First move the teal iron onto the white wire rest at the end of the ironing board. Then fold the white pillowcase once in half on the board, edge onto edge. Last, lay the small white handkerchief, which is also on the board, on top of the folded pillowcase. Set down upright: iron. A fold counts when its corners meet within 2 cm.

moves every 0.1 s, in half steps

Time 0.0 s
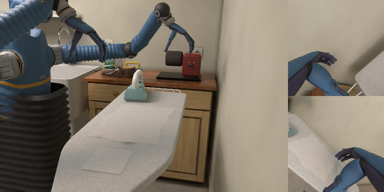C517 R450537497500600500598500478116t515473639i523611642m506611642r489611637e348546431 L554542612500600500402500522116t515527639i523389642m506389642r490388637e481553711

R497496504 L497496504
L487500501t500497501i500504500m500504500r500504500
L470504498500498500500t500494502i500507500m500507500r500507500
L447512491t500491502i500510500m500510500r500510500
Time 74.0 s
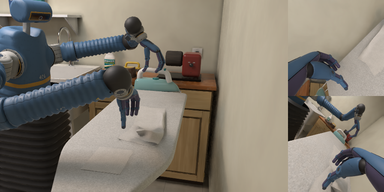C517 R492587472505597525521475594062t515502643i523579642m506579642r489579638e370576437 L515562572499600501403499524050t515491644i523426642m506426642r489426637e481537699

R538460522e552486517
R546470526
R544480524
R536484522500500498500t500499500
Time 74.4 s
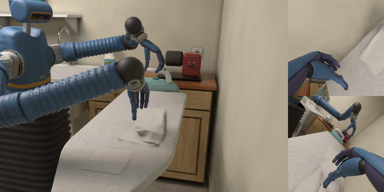C517 R501583477505597525521474594059t515504643i523579642m506579642r489579638e380574440 L515562572499600501403498525050t515491644i523426642m506426642r489426637e481537699

R522488513
R509492508
hold
hold
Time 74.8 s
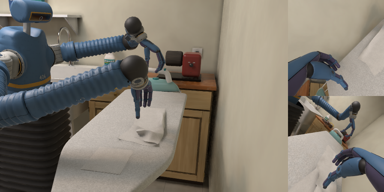C517 R503582478506597525521474594060t515503643i523579642m506579642r489579638e383574442 L515562572499600501403499524050t515491644i523426642m506426642r489426637e481537699

R504508493
R510520484
R515534479
R515540479
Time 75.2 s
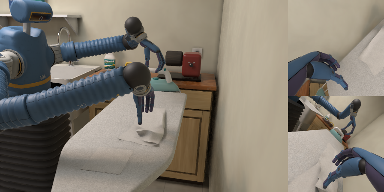C517 R506587474506597525521474594060t515503643i523579642m506579642r489579638e384575442 L515562572499600501403498524050t515491644i523426642m506426642r489426637e481537699

R512542482
R506538489
R501532496e503510505
R500524500
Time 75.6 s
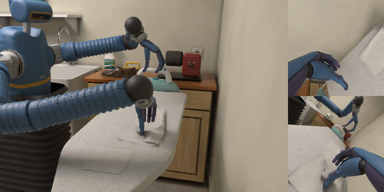C517 R507595472506597526521474594060t515503643i523579642m506579642r489579638e385578443 L515562572499600501403498525050t515491644i523426642m506426642r489426637e481537699

R498512502
hold
hold
hold
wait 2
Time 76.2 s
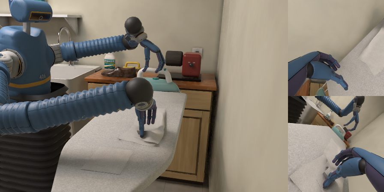C517 R507597472506597525521474594060t515503643i523579642m506579642r489579638e384579443 L515562572499600501403498524050t515491644i523426642m506426642r489426637e481537699

R500500502
R500502502
R498502502
R498502502
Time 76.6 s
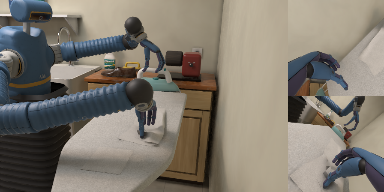C517 R507598472506597525521474594060t515503643i523579642m506579642r489579638e384579443 L515562572499600501403498525050t515491644i523426642m506426642r489426637e481537699

hold
R495500503
R489500502
R484500499
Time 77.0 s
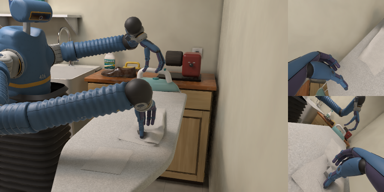C517 R506598472506597525521474594060t513504643i523579642m506579642r489579638e383579443 L515562572499600501403498525050t515491644i523426642m506426642r489426637e481537699

R480500498
R480500500
R482500500t503498500
R482500498t504498500
